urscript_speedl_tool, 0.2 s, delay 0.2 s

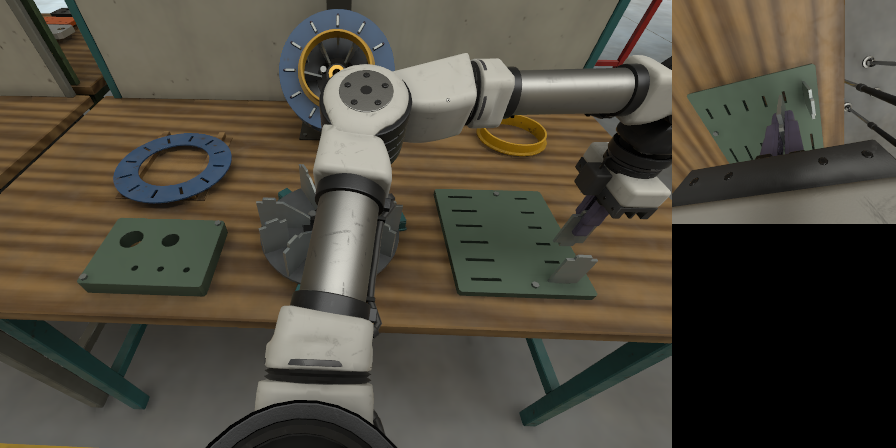R 390 391 357, 0 100 0, -4 0 -100, 5. Base. Camera 501, 0 73 68, 100 0 0

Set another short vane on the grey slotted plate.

speedl(in_tool([-0.141, -0.068, -0.078, 0.01, 0.00, -0.63]), a=5)
rq_move(255)
set_base([0.000, 0.000, 0.00])
